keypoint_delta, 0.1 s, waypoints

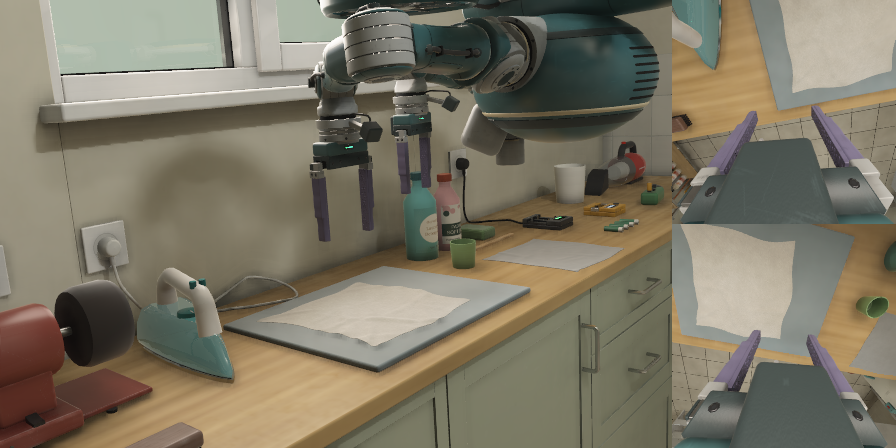R 141 200 1381, 0 100 0, 59 0 80, 68. L 0 220 1101, 0 100 0, 76 0 65, 80. Camera 433, -1 19 98, 100 8 0

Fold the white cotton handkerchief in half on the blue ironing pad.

R500516500525500521477500479 L501513500473500470526500532
